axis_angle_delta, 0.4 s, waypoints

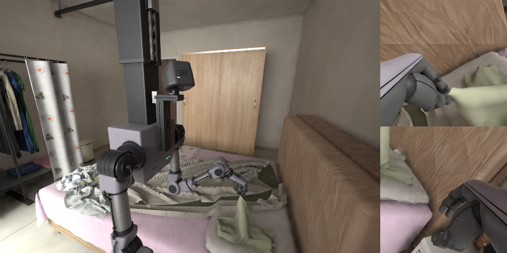R 531 -158 629, 34 34 -88, 62 62 48, 39, tips 15 20 124, 23 74 125, 5 74 125, -13 74 122, -34 75 109. L 458 268 747, 15 2 -99, -98 -14 -15, 0, tips 14 -41 125, 21 -50 126, 5 -50 125, -11 -47 122, -28 -48 109. Base. Camera 487 -599 1380, -37 89 -25, 92 39 1

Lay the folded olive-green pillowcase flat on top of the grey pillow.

right position: -0.5 -0.2 -0.2; rotation: -0.26 0.96 -0.08 0.2; gripper: 4.0; thumb: 0.0 0.0 0.0; index: 0.0 0.0 0.0; middle: 0.0 0.0 0.0; ring: 0.0 0.0 0.0; little: 0.0 0.0 0.0
left position: -0.5 -0.1 -0.2; rotation: -0.33 0.94 0.03 0.2; thumb: 0.6 -3.5 -1.9; index: -0.2 2.1 -1.0; middle: 0.0 0.9 -0.5; ring: 0.0 0.0 0.0
base: -7.6 -2.0 0.0
